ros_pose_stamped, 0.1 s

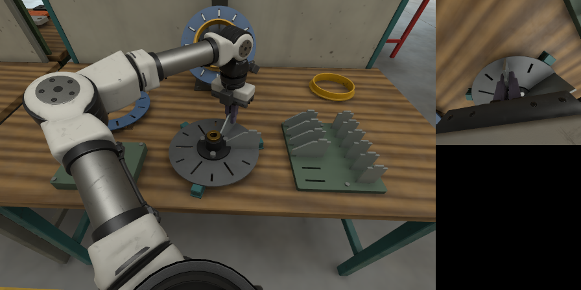R 728 -192 72, 0 0 -100, -73 -68 0, 5. Base. Camera 247 -21 501, 66 -18 -73, -26 -97 0
pose: {position: {x: 0.7279, y: -0.1915, z: 0.0717}, orientation: {x: 0.916, y: -0.401, z: 0.000, w: 0.002}}
gripper: {position: 0.0048}
base: {forward: 0.0000, left: 0.0000, turn_left: 0.000}

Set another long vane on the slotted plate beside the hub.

pose: {position: {x: 0.7278, y: -0.1915, z: 0.0719}, orientation: {x: 0.916, y: -0.401, z: 0.000, w: 0.001}}
gripper: {position: 0.0178}
